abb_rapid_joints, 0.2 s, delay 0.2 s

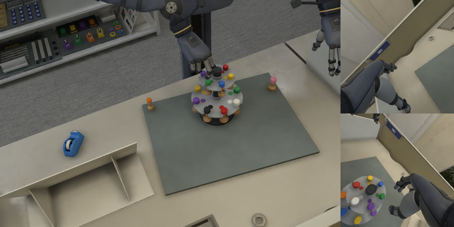R joints 128 46 -124 127 74 -48 62, 476 -119 285, 1 2 -100, 90 44 1, 45, tips 14 17 124, 24 77 125, 7 76 125, -10 41 65, -22 40 59. L joints 62 46 -39 109 51 -97 41, 570 250 303, 0 0 -100, -100 0 0, 96, tips 15 12 123, 21 -106 124, 4 -106 125, -13 -107 122, -28 -104 102. Torso joints 680. Camera 1249 -313 1045, -63 6 -77, 21 97 -10
T_ROB_R: MoveAbsJ [128.1,46.2,-124.1,126.6,73.9,-47.7,62.2], vmax, fine, tool0;
T_ROB_R: g_MoveTo 44.6;
T_ROB_R: Set_thumb [14.5,16.6,124.3];
T_ROB_R: Set_index [24.1,76.5,125.3];
T_ROB_R: Set_middle [6.6,75.9,125.4];
T_ROB_R: Set_ring [-9.7,40.6,65.4];
T_ROB_R: Set_little [-21.8,39.9,58.9];
T_ROB_L: MoveAbsJ [61.6,46.5,-39.1,109.2,51.3,-96.8,40.9], vmax, fine, tool0;
T_ROB_L: g_MoveTo 96.0;
T_ROB_L: Set_thumb [15.0,12.0,123.1];
T_ROB_L: Set_index [21.1,-105.7,124.2];
T_ROB_L: Set_middle [4.0,-106.2,125.3];
T_ROB_L: Set_ring [-12.5,-106.9,121.5];
T_ROB_L: Set_little [-28.1,-104.4,102.2];
Set_torso [680.1];

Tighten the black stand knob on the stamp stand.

T_ROB_R: MoveAbsJ [126.2,55.9,-121.7,118.3,90.9,-46.0,26.7], vmax, fine, tool0;
T_ROB_R: g_MoveTo 44.8;
T_ROB_R: Set_thumb [15.0,15.9,124.3];
T_ROB_R: Set_index [24.0,77.0,125.8];
T_ROB_R: Set_ring [-9.7,40.6,65.6];
T_ROB_R: Set_little [-20.8,38.9,59.8];
T_ROB_L: MoveAbsJ [61.7,46.5,-39.1,109.2,51.3,-96.9,40.8], vmax, fine, tool0;
Set_torso [679.1];
